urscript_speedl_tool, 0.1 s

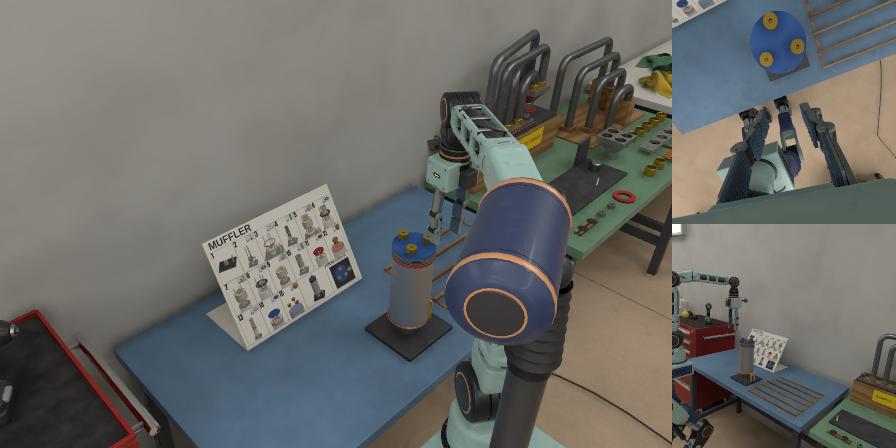R 235 745 1065, 0 100 2, 79 -1 61, 52. Base. Camera 1144, 0 57 82, 100 0 0

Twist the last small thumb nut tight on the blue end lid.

speedl(in_tool([-0.008, -0.007, -0.010, 0.00, 0.00, 0.00]), a=5)
rq_move(160)
set_base([0.000, 0.000, 0.00])
